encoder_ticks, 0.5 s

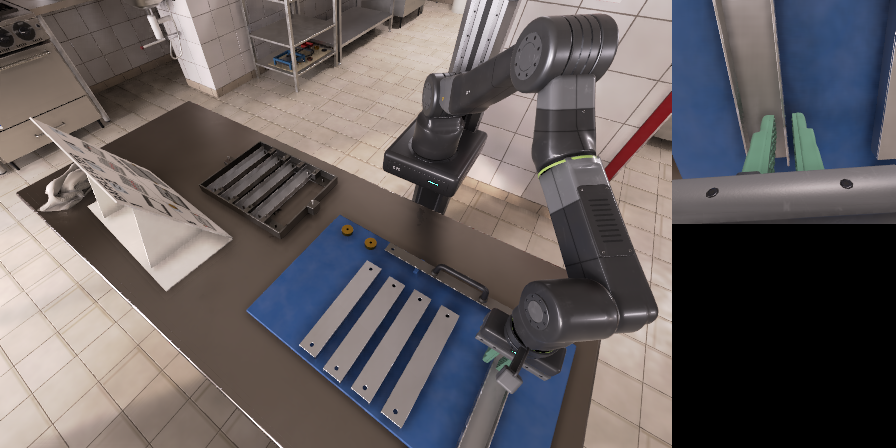R joints -38 61 49 0 69 40, 633 364 910, 0 0 -100, -4 -100 0, 14. Torso joints 480. Base. Camera 923 223 1510, -51 -37 -78, -57 82 -2
1617,2747,2610,2049,2832,2506,14,480,0,0,2048

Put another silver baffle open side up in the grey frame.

1617,2751,2611,2049,2828,2506,0,480,0,0,2048
